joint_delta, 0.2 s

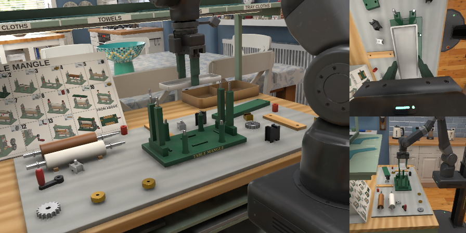R joints -12 30 93 0 57 -78, 512 32 992, 0 0 -100, -100 0 0, 56. Torso joints 476. Base. Camera -240 480 1184, 84 -44 -32, -49 -87 -7

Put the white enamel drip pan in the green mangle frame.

R499512509500479501496 B500500500
